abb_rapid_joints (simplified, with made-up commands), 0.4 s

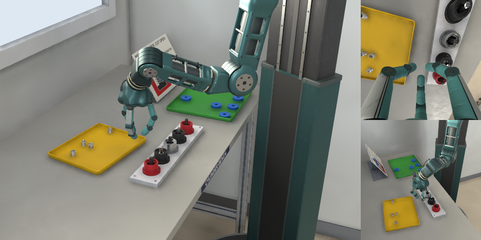R joints 20 3 110 -35 -93 -123, 375 -175 915, 0 1 -100, -7 100 1, 24, tips 0 -20 153, 18 10 153, -17 10 152. Torso joints 781. Base. Camera 1043 892 1576, -55 -71 -45, -79 61 1
MoveAbsJ [20.2,3.1,109.9,-35.4,-93.4,-122.9], v10, fine, tool0;
g_MoveTo 23.8;
Set_thumb [0.0,-20.1,152.8];
Set_index [17.6,10.2,152.6];
Set_middle [-17.4,10.1,152.5];
Set_torso [780.8];
Set_base [0.0,0.0,0.0];

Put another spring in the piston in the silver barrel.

MoveAbsJ [27.2,18.0,86.4,-38.5,-91.9,-110.3], v300, fine, tool0;
g_MoveTo 23.9;
Set_thumb [0.0,-20.2,152.8];
Set_index [18.1,10.3,152.6];
Set_middle [-17.4,9.9,152.5];
Set_base [0.1,0.0,0.0];
